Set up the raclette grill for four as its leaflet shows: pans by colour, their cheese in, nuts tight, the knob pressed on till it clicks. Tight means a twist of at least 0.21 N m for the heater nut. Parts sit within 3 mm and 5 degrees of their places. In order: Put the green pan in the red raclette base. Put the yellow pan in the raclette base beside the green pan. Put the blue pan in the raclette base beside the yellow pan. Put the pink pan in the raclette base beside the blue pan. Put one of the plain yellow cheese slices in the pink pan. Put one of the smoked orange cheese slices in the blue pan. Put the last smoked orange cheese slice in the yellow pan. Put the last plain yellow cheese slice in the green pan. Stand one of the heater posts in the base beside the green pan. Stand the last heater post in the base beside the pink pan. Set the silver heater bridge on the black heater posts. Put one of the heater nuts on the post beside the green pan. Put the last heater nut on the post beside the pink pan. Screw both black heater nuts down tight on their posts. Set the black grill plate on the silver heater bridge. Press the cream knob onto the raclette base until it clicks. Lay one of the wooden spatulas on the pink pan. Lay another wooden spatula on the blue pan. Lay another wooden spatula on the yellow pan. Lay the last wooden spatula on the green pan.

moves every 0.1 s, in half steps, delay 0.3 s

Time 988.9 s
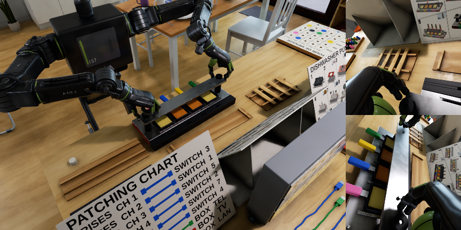C545 R463660412500600500592500539040t515519624i524574625m506575626r490540566l479539560e367615387 L539661469500600499400500507040t515480624i524425625m506425625r490460566l479461559e524610548

R497496503498492501500t500508498i500496499m500496498r500500498l500501499 L496498501501490502500t501500500i500499500m500499500r500500501l500500501
R496496501498506501500t501515496i499493498m500493497r500500497l500500497 L495498503501504502500t501493498i500498499m500498499r500500498l500499499e500496500
R496498501500526500500t502519495i499490498m499490497r500500497l501500497 L497498503500526500500t501487497i499500499m499500499r500500497l501500497e498500517
R498498501500560500500i499491498r500500497l501501497 L501498502500562500500t501486496i499504499m500504498r500500497l501500497
R498498501500586500500i499491498r500500497l501501498 L499498502500586500500t501485496i499505499m500504498r500500497l501500497
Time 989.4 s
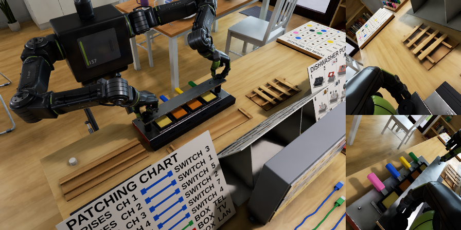C545 R463661411500600500559500581026t515527624i524568625m506568625r490541566l479539559e377624389 L540661469500600499411500455026t515475625i524434625m507434625r490460566l479461560e526605533

R499498502499592498500l500500498 L500498506499592498500t500485495i500504499m500503498r500500497
R499498502499588498500r500500497l500500498 L501498504499590498500m500503499r500500497l500500498
R499500502500588500500t502517495l500500498e492478500 L503498503499588498500t498484496i500507499m500506499r500500497l500500498
R501500502500588500500 L502496501499586498500t498485496l500499498
R501498502500586500500t503517495r500501498l500501498 L501496502500586500500r500499497l500499498
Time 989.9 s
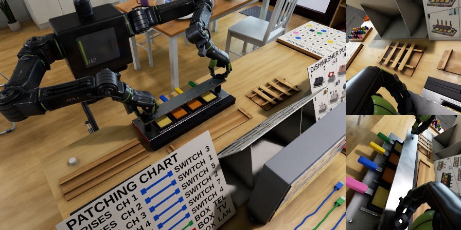C545 R463661411500600500593500537021t515530624i524566625m506565624r490540561l479540555e368620387 L539661469499600500400499509022t518470623i523433624m506433623r490460562l479461556e524611548

R501498502502588499500 L502498501500590500500t499483495i499509498m499508498l500499498
R500498500502590499500 L502500501498592501500l500499498
R498498501500592500500r499501499l500501499 L501498502498592501500r500499499
R498498501499592502500 L501498502498590501500
R498500501501592502500 L500498500498590499500
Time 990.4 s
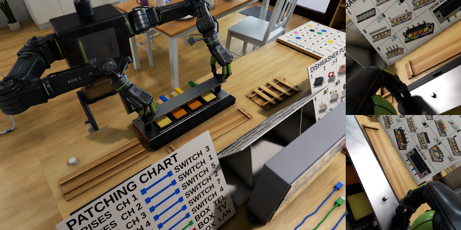C545 R463661412500600500591500459021t514529624i524565625m505565624r490541557l479541552e371614388 L539661469499600501438499578021t517470624i524434625m506434624r490459558l478460552e518621564

R498500499501592502500t504518494i498491497r500501499e580472537 L500498500498592499500r499499499
R498500499501596502500e579438549 L500500500500596500500e522464449
R498500499499602502500e579422562 L498500501500602500500
R496500499501606502500e574452561 L498500501500606500500
R496498499501610502500 L498500499500610500500
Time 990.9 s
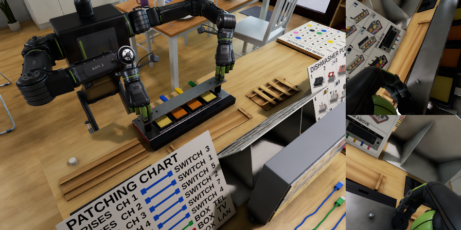C545 R463661412501600501530501405020t514529624i524565625m505565624r490542556l478542551e390610395 L539661469500600500517500599021t517469624i524434625m506434624r490458557l478459551e520620562

R496498499501600502500 L498498499500600500500
R496500499501560502500 L496498499501560502500
L496498499
hold
Rt506519494i499492498 Lt499486496i498507498m501507498r500499499l500499500
